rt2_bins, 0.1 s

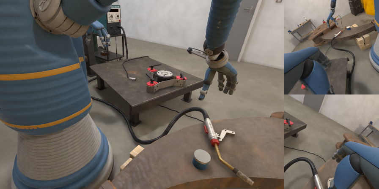R 605 -633 332, 2 0 -100, 95 -31 2, 154, tips 26 -18 196, 37 167 199, 7 167 200, -22 169 194. L 590 372 427, -1 -1 -100, -29 96 0, 154, tips 26 17 196, 37 -167 198, 7 -168 200, -22 -169 194. Camera -244 -802 744, 68 53 -50, 63 -77 4

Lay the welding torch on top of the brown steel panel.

0 128 128 128 128 128 128 0 128 128 128 128 128 128 128 128 128 128 128 128 128 128 128 128 128 128 0 128 128 128 128 128 128 128 128 128 128 128 128
